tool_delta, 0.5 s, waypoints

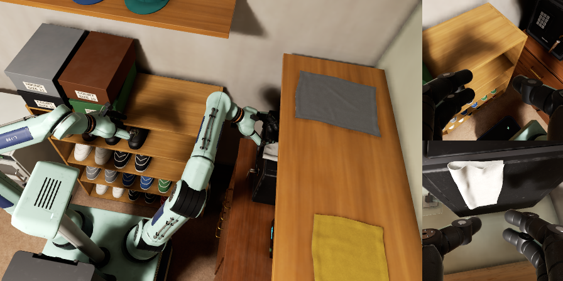R 312 988 681, 82 57 -3, 17 -20 96, 31, tips 0 -28 177, 15 26 178, -15 26 178. L -248 931 651, 48 73 49, 74 -3 -67, 56, tips 0 40 177, 15 -38 178, -15 -38 178. Camera 1398, 6 84 54, 100 -7 0

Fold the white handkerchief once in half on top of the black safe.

R506500484509501502501t500500500i500500500m500500500 L488481481507493498504t500502500i500497500m500498500
